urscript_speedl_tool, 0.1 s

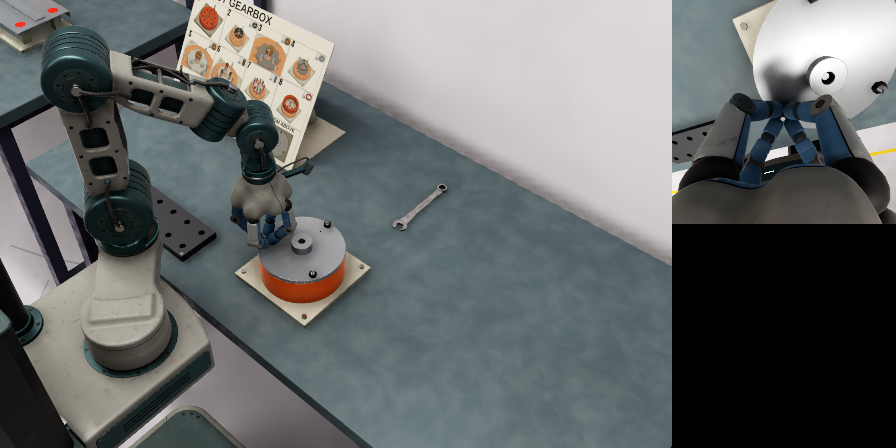R -130 1013 942, 0 100 0, -26 0 -97, 10, tips 0 -15 156, 12 0 155, 0 14 156, -15 0 156. Base. Camera 1966, 0 72 69, 100 0 0

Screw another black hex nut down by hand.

speedl(in_tool([-0.006, -0.006, -0.001, -0.02, 0.00, 2.24]), a=5)
rq_move(255)
set_thumb([0.000, 0.000, 0.000])
set_index([0.000, 0.000, 0.000])
set_middle([0.000, 0.000, 0.000])
set_ring([0.000, 0.000, 0.000])
set_base([0.000, 0.000, 0.00])
